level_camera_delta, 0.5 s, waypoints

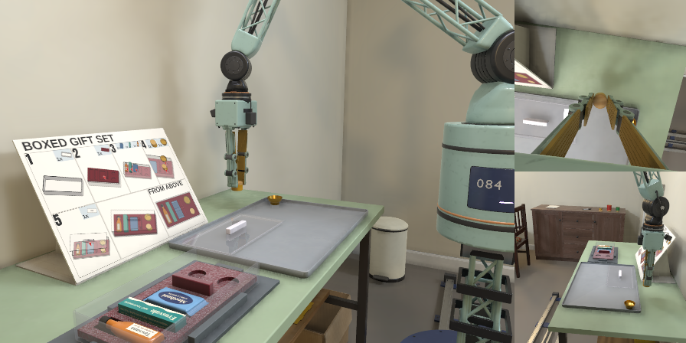R -66 226 1177, -1 100 0, 48 1 87, 34. Base. Camera 328, 0 17 99, 100 1 0

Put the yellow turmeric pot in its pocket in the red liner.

R530487307500500499489 B500500500
